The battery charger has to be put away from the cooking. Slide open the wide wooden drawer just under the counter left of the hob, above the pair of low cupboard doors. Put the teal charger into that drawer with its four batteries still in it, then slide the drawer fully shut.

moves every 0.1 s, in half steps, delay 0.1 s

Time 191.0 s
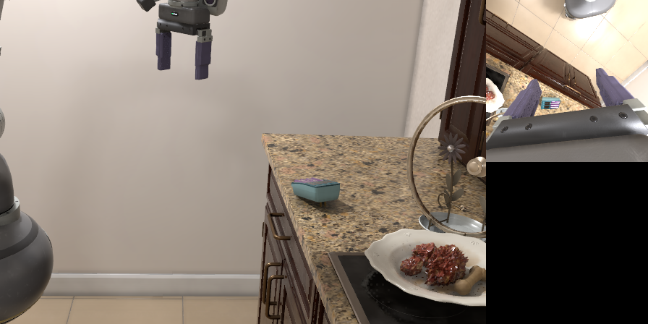C520 R475574582500600500423500564094e392514571

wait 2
R499504502
R501510507499498497500
R503518510498496495497
R505526515497494492500
R506532518497494490500
R506542522496492488500
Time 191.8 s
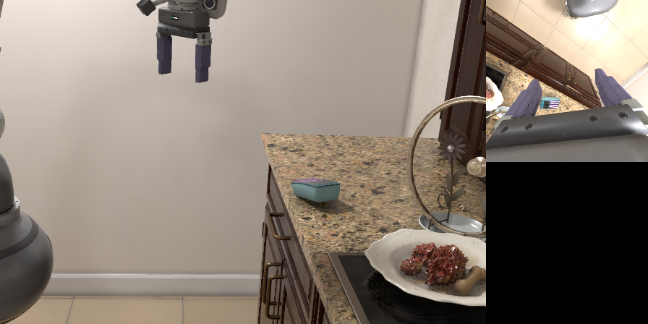C520 R476577583503600499422503562091e391513571

R505550526497490486495
R506558533496488483500
R509566536495488481500
R512570539493486480500
R513572542494486478495
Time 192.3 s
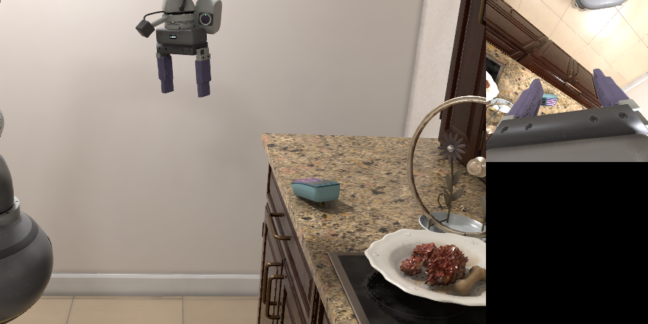C520 R477587589512599497419512557086e389513572

R513572542494486478500
R514574545496486479500
R514574545496484479500
R514572545495484481495
R515570543494484478500
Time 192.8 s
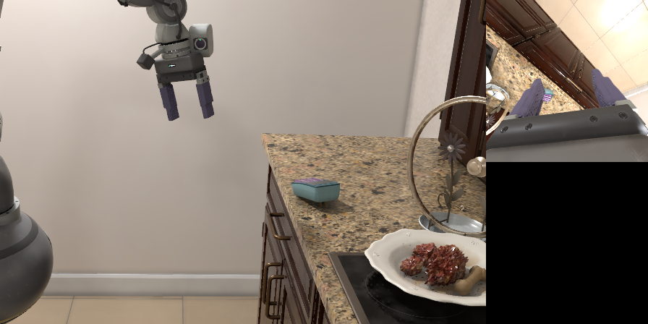C520 R480602597527596494416526548081e391514574

R516570541494486478497
R517572542494486478500
R517572542494486478500
R519572543494486478500
R521574543496484479495
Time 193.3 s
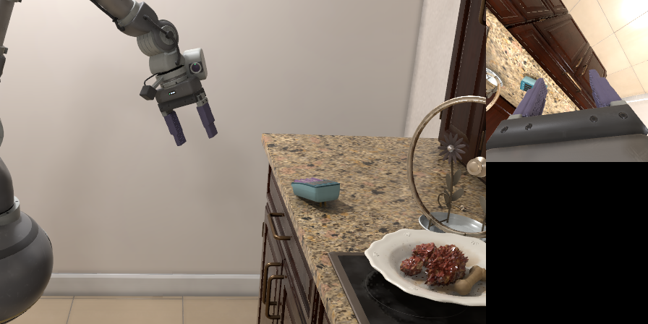C520 R484617606541591493417541538073e397515579

R523574544496484479500
R523574544495484481497
R525572545493486480500
R527570544494486478500e521544608
R528568542494486478500e519550612
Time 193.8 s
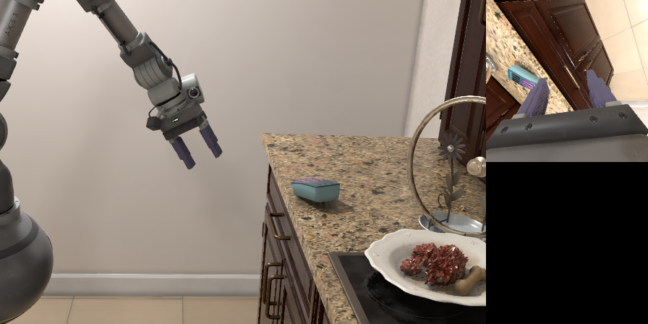C520 R489633615555583495420555526065e406522596

R530568543494486478495
R532566543493486480500
R535566547494484478497
R539566546495484476500
R542566545497484477500
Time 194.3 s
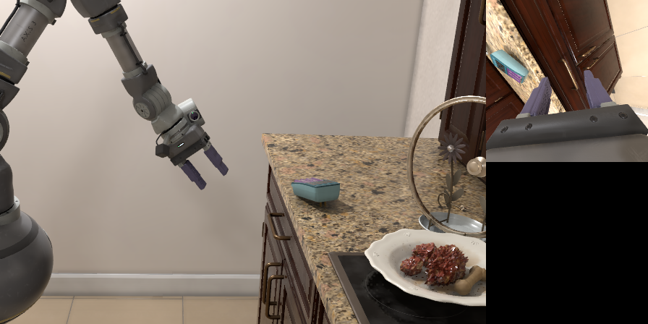C520 R495648624567574497427566515057e416533610

R545564544497484477500
R545562542496484479495
R546558541496484479500
R548554541494484478500
R549552539496486479500e540578538
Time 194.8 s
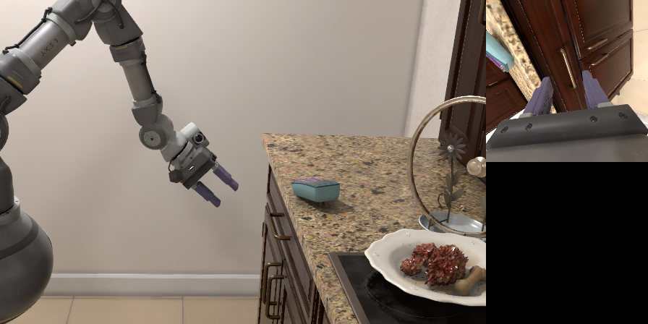C520 R503660632576565501435576506052e426545616

R548550535496488479496
R545544532497488481500
R541538526496490483500
R537530520497490486500
R531522515498492488500
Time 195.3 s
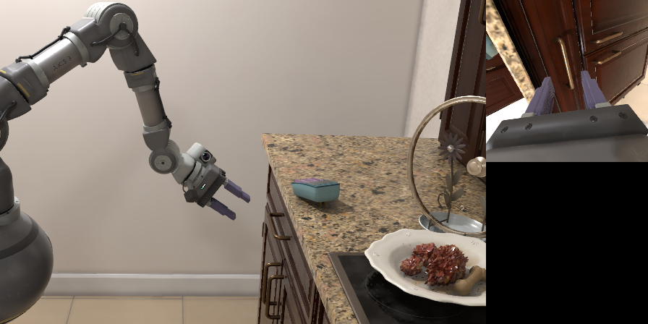C520 R512670639583555506445584498048e433559622

R524514510499494491500
R517508507499496493500
R509506504
R506502502
hold
